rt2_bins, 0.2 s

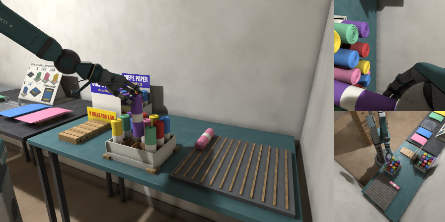R -41 -520 234, -62 -50 -61, 60 -80 5, 33, tips 15 22 124, 21 70 125, 4 71 125. Base. Camera -713 -279 432, 83 -46 -32, -48 -88 0

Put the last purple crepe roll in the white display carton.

0 128 128 112 128 128 129 206 128 128 128 128 128 128 128 128 128 128 128 128
